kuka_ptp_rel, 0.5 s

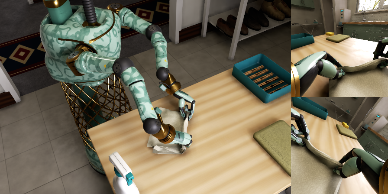R joints 112 10 -40 65 -92 56 102, 515 -311 803, -2 25 -97, 99 10 0, 0, tips 14 32 103, 14 45 104, 5 38 52. L joints 87 -17 69 54 -136 -41 132, 505 -187 802, 16 -66 -73, -97 -24 0, 0, tips 12 -34 104, 15 -46 105, 6 -38 53. Torso joints 565. Camera 591 -831 1626, -25 63 -73, 95 31 -6

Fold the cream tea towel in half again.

R: PTP_REL {A1 -6.26, A2 -2.25, A3 -5.76, A4 -13.97, A5 -9.05, A6 3.12, A7 14.44}
L: PTP_REL {A1 -0.42, A2 -0.33, A3 -0.21, A4 -0.60, A5 -0.21, A6 0.26, A7 0.06}
